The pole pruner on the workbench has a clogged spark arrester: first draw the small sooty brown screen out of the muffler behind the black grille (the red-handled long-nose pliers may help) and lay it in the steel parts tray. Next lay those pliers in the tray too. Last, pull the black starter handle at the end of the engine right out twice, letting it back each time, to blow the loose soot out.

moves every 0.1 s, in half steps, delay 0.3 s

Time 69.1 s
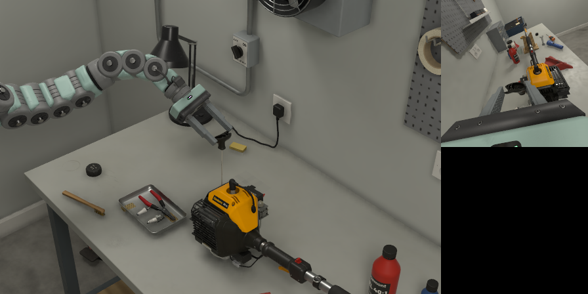C535 R494767641570552451434520427054e390745669

R501572475
R501548482
R503532488
R505528489495502504523
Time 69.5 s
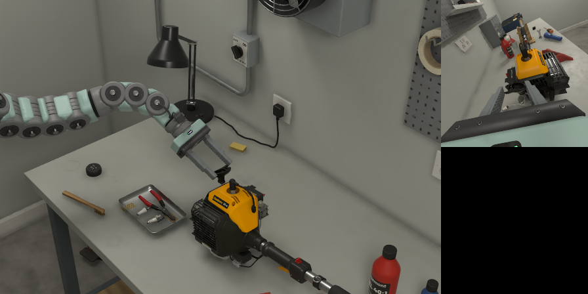C535 R494793632570552451434520427054e387759662

R502516492
hold
hold
R501500503
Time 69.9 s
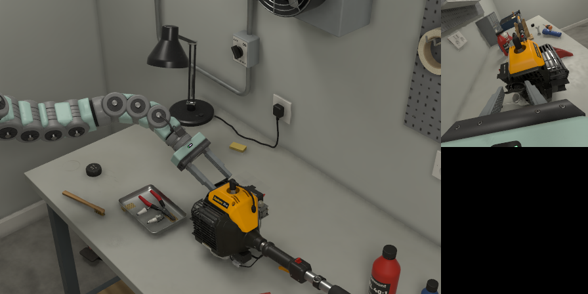C535 R493801630570552451434520427054e387763659

hold
hold
hold
hold
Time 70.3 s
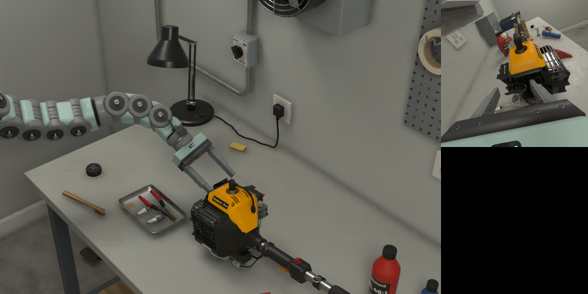C535 R494801630569552449434518427077e388763659

R483484513
R467466524
R457456532
R456446534500500500500
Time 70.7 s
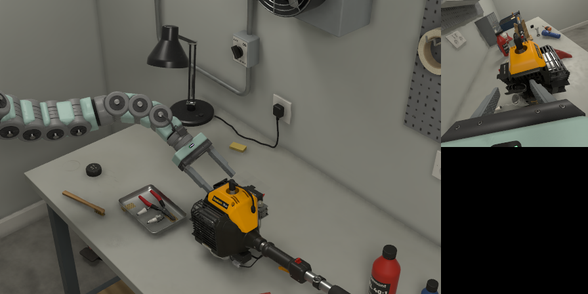C535 R494800630569552449433517427077e388763659

R447442541
R442438542
R452448536
R466462526
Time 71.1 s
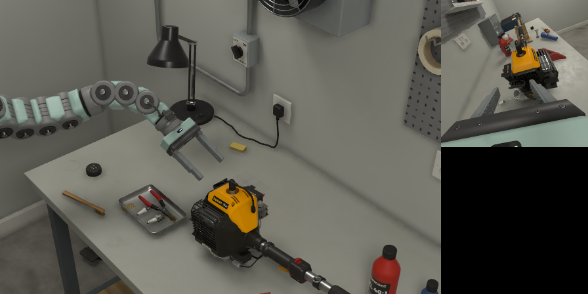C535 R486792636569552451434518427077e380762666

R483480513
hold
R498500499
R498500499
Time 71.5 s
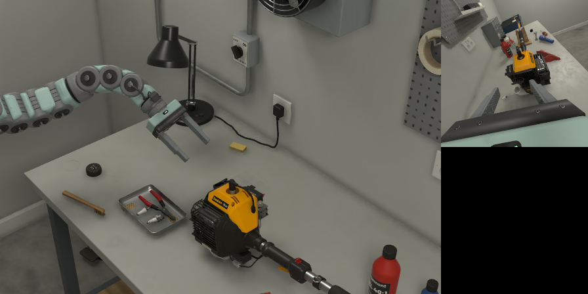C535 R475780643569553451434518427077e372758676

hold
hold
hold
hold
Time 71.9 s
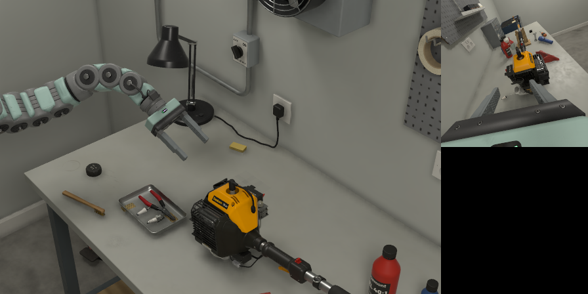C535 R475780644569552450434518427077e371758676

hold
hold
hold
hold
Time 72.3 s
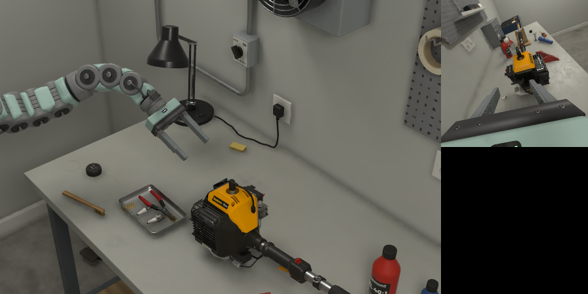C535 R475780643569552450434518427077e371758676

hold
hold
hold
hold
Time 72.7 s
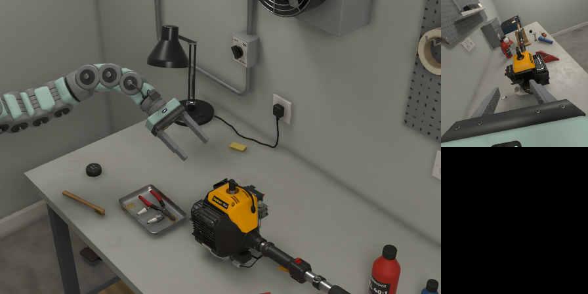C535 R475780643569552450434518427077e371758676

hold
hold
hold
hold
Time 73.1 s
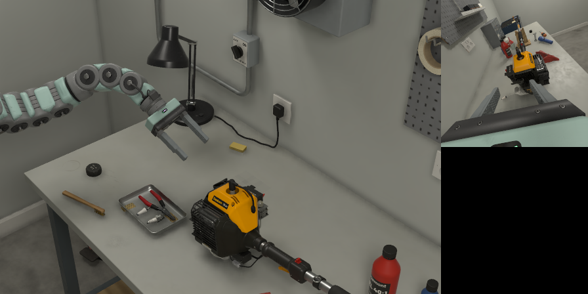C535 R475780643569552450434518427077e371758676

done
